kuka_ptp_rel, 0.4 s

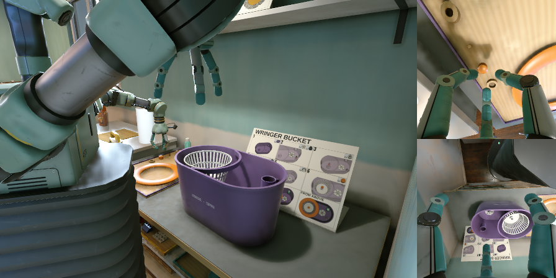R joints 124 32 -77 106 -106 141 120, 361 -127 1280, 0 0 -100, 0 100 0, 142, tips 0 -82 147, 71 41 147, -71 41 147. L joints 102 89 -123 71 -107 84 -98, 315 700 886, 0 0 -100, 59 -81 0, 37, tips 0 27 147, 23 -13 146, -23 -13 146. Torso joints 397. Base. Camera 269 -629 1332, 23 93 -29, 97 -25 -1

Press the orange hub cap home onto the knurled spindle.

R: PTP_REL {A1 0.01, A2 0.02, A3 0.05, A4 0.06, A5 0.03, A6 0.01, A7 0.06}
L: PTP_REL {A1 -1.59, A2 -0.63, A3 -0.49, A4 -1.25, A5 2.26, A6 -2.11, A7 -0.32}
